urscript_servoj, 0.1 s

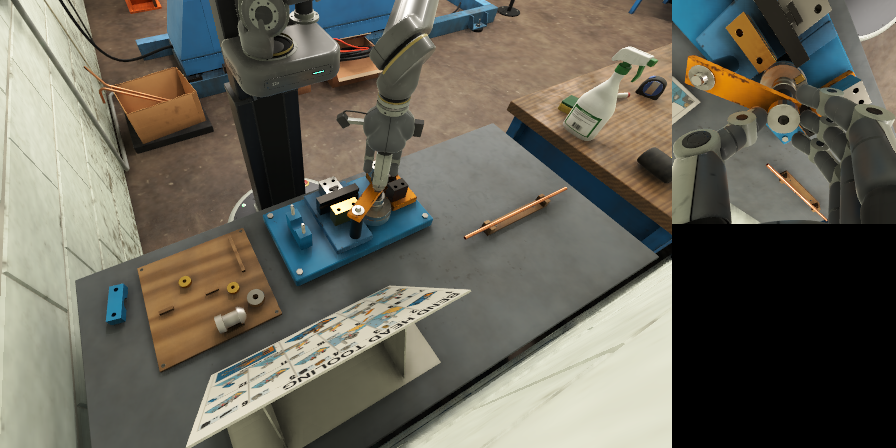R joints -68 65 -86 115 41 91 146, 533 69 172, 0 0 -100, -79 61 0, 35, tips 0 -30 176, 30 21 177, 0 28 178, -30 21 177. Torso joints 840. Base. Camera 967 -287 729, -51 29 -81, 47 88 2
servoj([-1.1822, 1.1312, -1.5032, 2.0097, 0.7189, 1.5916, 2.5558])
rq_move(197)
set_thumb([0.000, -0.030, 0.176])
set_index([0.030, 0.021, 0.177])
set_middle([0.000, 0.028, 0.178])
set_ring([-0.030, 0.021, 0.177])
set_torso([0.840])
set_base([0.000, 0.000, 0.0000])

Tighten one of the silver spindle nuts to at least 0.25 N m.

servoj([-1.1716, 1.0209, -1.4273, 2.0160, 0.6879, 1.4595, 2.1914])
rq_move(187)
set_thumb([0.000, -0.034, 0.176])
set_index([0.030, 0.025, 0.177])
set_middle([0.000, 0.031, 0.178])
set_ring([-0.030, 0.026, 0.177])
set_base([0.000, 0.000, -0.0002])
